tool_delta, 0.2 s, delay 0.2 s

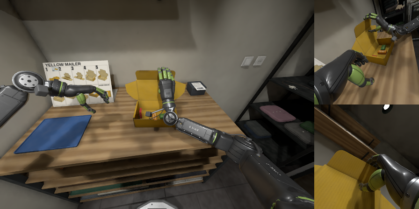R 16 253 519, -18 -5 98, 1 -100 -5, 72, tips 15 8 124, 21 96 125, 4 94 125, -13 95 121, -27 93 108. L -266 319 371, 35 94 -1, -66 24 -71, 55, tips 15 -12 125, 21 -82 125, 4 -82 125, -13 -82 121, -27 -84 109. Base. Head 0 40. Camera 503, 0 64 77, 100 0 0

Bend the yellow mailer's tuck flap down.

R507460451530500501496t500496500i500490501m500493500r500493500l499498501 L500499500500500500499t500500500i500500500m500500500l500500500 B500500500
